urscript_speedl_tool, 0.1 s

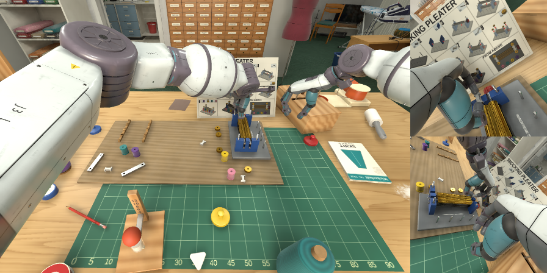R 359 418 621, 1 100 0, -77 0 64, 28, tips 22 34 154, 33 82 154, 9 82 154. L 158 492 716, 0 100 0, 0 0 -100, 10, tips 24 -36 133, 26 -77 135, 9 -55 81. Base. Head 0 41. Camera 584, 0 66 75, 100 0 0

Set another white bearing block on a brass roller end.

speedl(in_tool([0.000, 0.000, 0.000, 0.00, 0.00, 0.00]), a=5) # right
rq_move(194) # right
set_thumb([0.000, 0.000, 0.000]) # right
set_index([0.000, 0.000, 0.000]) # right
set_middle([0.000, 0.000, 0.000]) # right
speedl(in_tool([0.001, 0.004, 0.021, -0.01, 0.01, -0.04]), a=5) # left
rq_move(255) # left
set_thumb([0.000, 0.000, 0.000]) # left
set_index([0.000, 0.000, 0.000]) # left
set_middle([0.000, 0.000, 0.000]) # left
set_base([0.000, 0.000, 0.00])
set_head([0.00, 0.00])
